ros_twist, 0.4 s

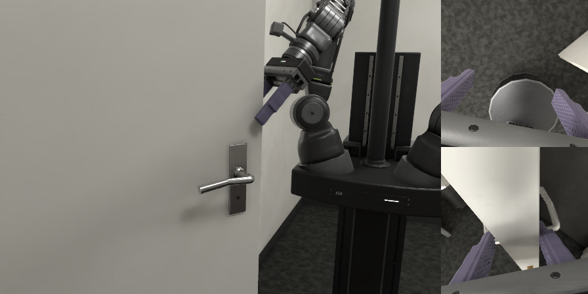R 511 -220 1134, 57 -42 -71, -59 -80 0, 56. L 531 206 1069, 0 0 -100, 0 -100 0, 110. Camera 1310 65 1264, -89 -40 -23, -41 91 0

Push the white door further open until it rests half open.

right_twist: {linear: {x: 0.100, y: 0.137, z: 0.000}, angular: {x: -0.01, y: 0.01, z: -0.21}}
right_gripper: {position: 0.056}
left_twist: {linear: {x: 0.000, y: 0.001, z: 0.000}, angular: {x: 0.00, y: 0.00, z: 0.00}}
left_gripper: {position: 0.110}
